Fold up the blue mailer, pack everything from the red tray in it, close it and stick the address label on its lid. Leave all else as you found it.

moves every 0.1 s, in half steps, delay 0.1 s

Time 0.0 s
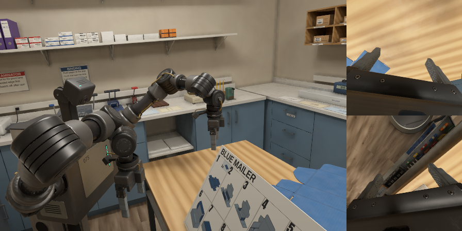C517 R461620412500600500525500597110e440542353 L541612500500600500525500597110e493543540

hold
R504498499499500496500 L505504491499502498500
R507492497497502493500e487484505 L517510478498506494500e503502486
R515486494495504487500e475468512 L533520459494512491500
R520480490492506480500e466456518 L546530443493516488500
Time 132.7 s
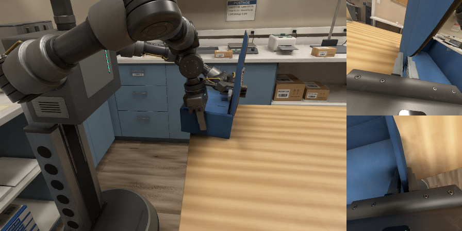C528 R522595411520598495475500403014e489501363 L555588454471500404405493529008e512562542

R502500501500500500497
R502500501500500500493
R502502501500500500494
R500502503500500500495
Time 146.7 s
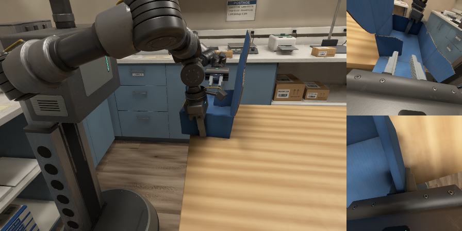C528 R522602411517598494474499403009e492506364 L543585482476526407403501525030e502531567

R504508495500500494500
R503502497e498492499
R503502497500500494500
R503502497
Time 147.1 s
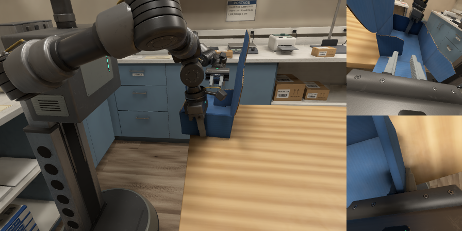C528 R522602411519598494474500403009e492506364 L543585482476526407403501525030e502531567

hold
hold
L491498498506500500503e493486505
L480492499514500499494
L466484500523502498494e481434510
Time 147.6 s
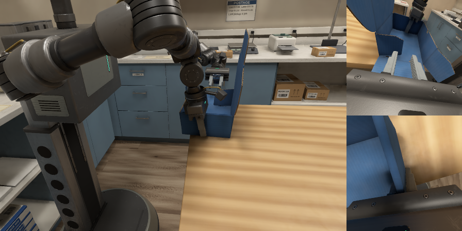C528 R522602411519598495474500403009e491505364 L542585481476528407403500525033e502530567

R501502498500500497500 L455480500531502498500e475416510
R500504497 L449480498534502498497
L448478499535502496500
L448478499535502496500
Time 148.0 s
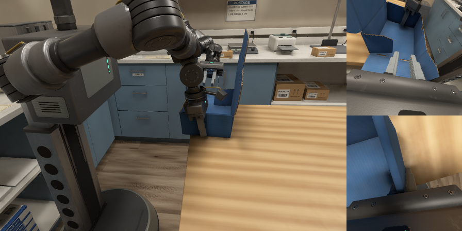C528 R522601411519598495474500403009e491506363 L534581481476546414403496526026e497516569

L448480499535502496494e470436501
L450480499535502496494e474442496
L450480499535502496494e478446492
L451482502535506493500e482450490
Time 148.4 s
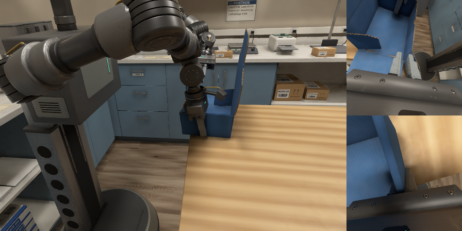C528 R522601411519598495474500403009e491506363 L524577481477565427403493525012e492503570

L449490506532510491500e485460490
L450496512527514487500e485468493
L450500515524518484497e487476494
L452502516523520483507e490480496
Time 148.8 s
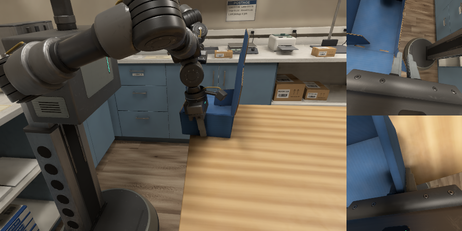C528 R522601411519598495474500403009e491506363 L514575483478579444405495530008e488495568

L453504517522520484500e494484495
L459514517520518486500e500494494
L466528515519516487500e511508494
L478552510512510492500e525536498
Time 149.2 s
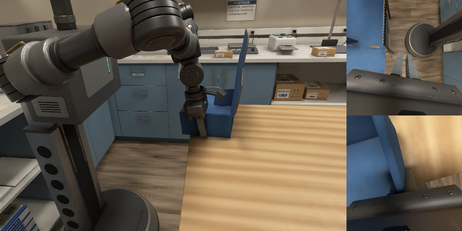C528 R522601411519598495474500403009e491506363 L505577486481589458409500542009e486492568

L490568505e536562505
L497568503e533570510
L502550501e523558510
L500526500
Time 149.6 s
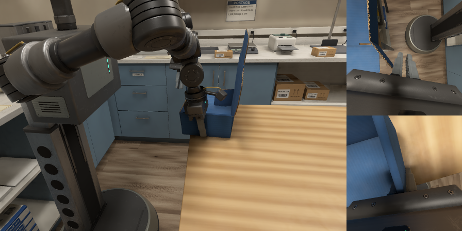C528 R522601411519598495474500403009e491506363 L503589487481591462411500545009e492502568

hold
hold
hold
hold
L507506495
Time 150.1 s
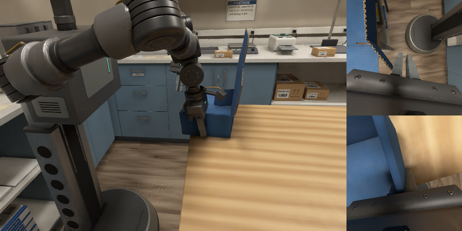C528 R522601411519598495474500403009e491506363 L503591488482591462411500545009e493506569

L515510492
L530510497500496500500
L541502504500492500504
L548498515500488500500
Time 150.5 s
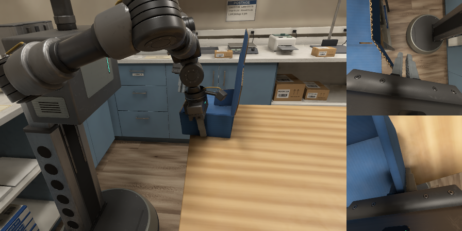C528 R522601411519598495474500403009e491506363 L507592487482591462410500543009e495506568

L551496518500488500520
L550494512500486500500
L548494499500484500529
L539494483500484500500
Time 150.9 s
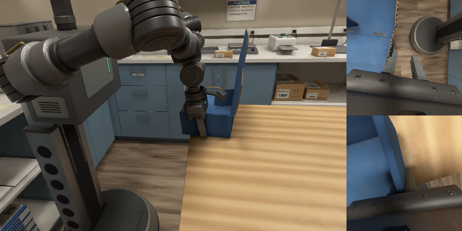C528 R522601411519598495474500403009e491506363 L516591490485591460406500535039e495507569

L529494472500484500526
L518494460500488500500
L511496454501492498511
L502498449e522488463
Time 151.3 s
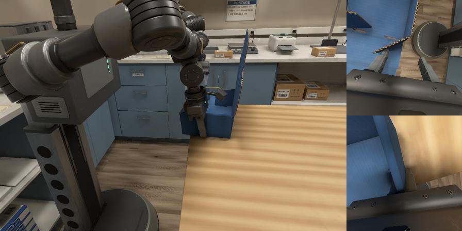C528 R522601411519598495473500404009e491506363 L521590484488591459404500527079e497507565

L498498448500498500494
L496500446
L496502446
L495502445498500499494
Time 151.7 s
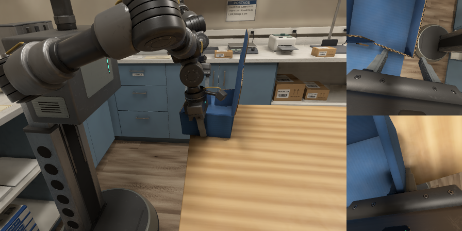C528 R522601411519598495474500403009e491506363 L521590474489591459403500525075e502505557

L492502448
L486502456500500500494
L479504463
L480504474500500500494
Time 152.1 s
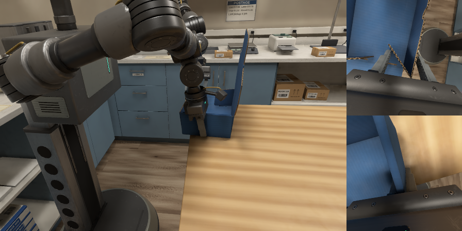C528 R522601411519598495474500403009e491506363 L519591465490591459403500525063e506506550

L483502486
L490502494498500499494
hold
L500500500500500500494
